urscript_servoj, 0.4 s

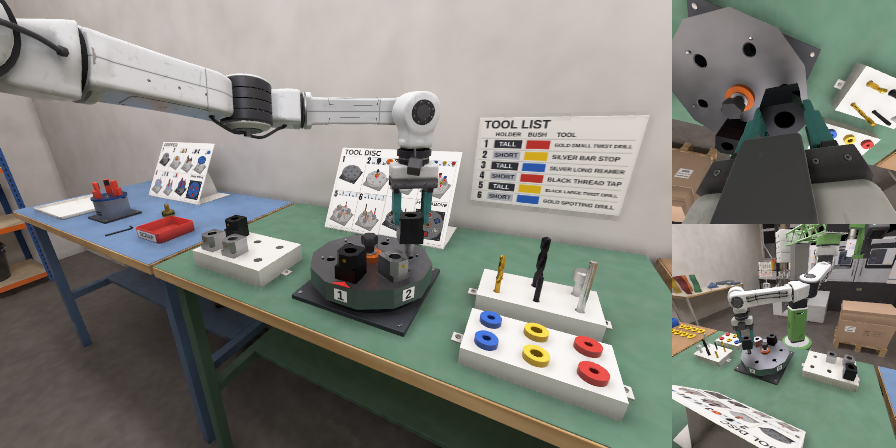R joints 39 76 83 52 -75 -87 -80, 559 -582 172, 0 1 -100, -18 -98 -1, 52. Torso joints 553. Base. Camera -59 -325 415, 92 -13 -36, -16 -99 -4
servoj([0.6744, 1.3351, 1.4485, 0.9116, -1.3104, -1.5269, -1.3968])
rq_move(114)
set_torso([0.553])
set_base([0.000, 0.000, 0.0000])

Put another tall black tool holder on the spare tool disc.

servoj([0.6832, 1.3174, 1.4478, 0.8863, -1.2978, -1.5096, -1.3813])
rq_move(141)
set_base([0.000, 0.000, 0.0003])
